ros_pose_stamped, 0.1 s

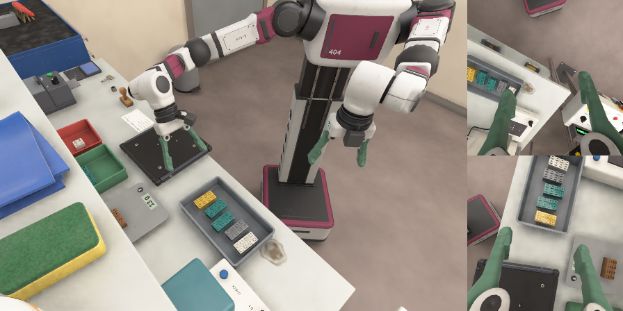R 443 -480 155, 33 33 -88, 71 -71 0, 100. L 510 -97 255, 0 0 -100, 0 100 0, 100. Camera 968 -316 758, -67 -4 -74, -6 100 1
right_pose: {position: {x: 0.4425, y: -0.4800, z: 0.1551}, orientation: {x: -0.896, y: -0.371, z: -0.225, w: 0.092}}
right_gripper: {position: 0.1000}
left_pose: {position: {x: 0.5104, y: -0.0970, z: 0.2546}, orientation: {x: 0.000, y: -1.000, z: 0.000, w: 0.000}}
left_gripper: {position: 0.1000}

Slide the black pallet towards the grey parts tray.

right_pose: {position: {x: 0.4417, y: -0.4803, z: 0.1348}, orientation: {x: -0.896, y: -0.372, z: -0.225, w: 0.092}}
left_pose: {position: {x: 0.5106, y: -0.0973, z: 0.2344}, orientation: {x: 0.000, y: -1.000, z: 0.000, w: 0.000}}
